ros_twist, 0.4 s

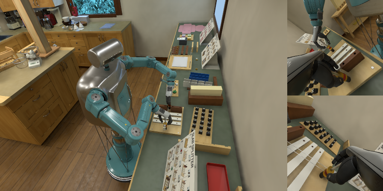R 441 -59 963, 4 1 -100, 99 -15 4, 33, tips 15 23 124, 22 71 125, 4 71 125. L 441 169 965, 4 0 -100, -2 100 0, 31, tips 15 -24 125, 21 -70 126, 4 -70 126. Base. Camera 559 -869 1893, -24 74 -63, 97 23 -9

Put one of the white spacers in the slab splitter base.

right_twist: {linear: {x: 0.004, y: 0.000, z: 0.142}, angular: {x: 0.00, y: 0.00, z: 0.00}}
right_gripper: {position: 0.033}
right_thumb: {thumb_x: 0.000, thumb_y: 0.000, thumb_z: 0.000}
right_index: {index_x: 0.000, index_y: 0.000, index_z: 0.000}
right_middle: {middle_x: 0.000, middle_y: 0.000, middle_z: 0.000}
left_twist: {linear: {x: 0.000, y: -0.001, z: 0.138}, angular: {x: 0.00, y: 0.00, z: 0.00}}
left_gripper: {position: 0.031}
left_thumb: {thumb_x: 0.000, thumb_y: 0.000, thumb_z: 0.000}
left_index: {index_x: 0.000, index_y: 0.000, index_z: 0.000}
left_middle: {middle_x: 0.000, middle_y: 0.000, middle_z: 0.000}
cmd_vel: {linear: {x: 0.000, y: 0.000}, angular: {z: 0.000}}
